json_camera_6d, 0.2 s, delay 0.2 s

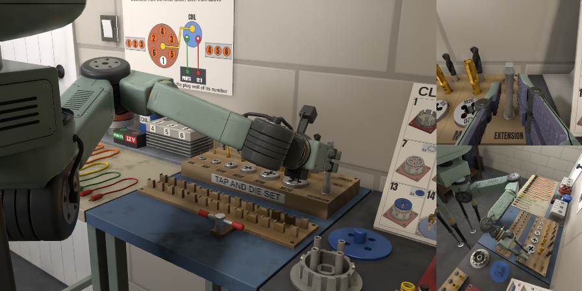R 217 28 915, 57 12 81, 79 19 -58, 23. Base. Camera 416, 1 -95 -30
{"arm": {"position": [0.217, 0.028, 0.915], "rotation": [0.227, -0.974, -0.015, 0.790, 0.193, -0.582], "gripper": 0.023}, "base": [0.000, 0.000, 0.000]}

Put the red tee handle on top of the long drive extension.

{"arm": {"position": [0.196, 0.025, 0.892], "rotation": [0.184, -0.978, 0.099, 0.843, 0.105, -0.528], "gripper": 0.032}, "base": [0.000, 0.000, 0.000]}
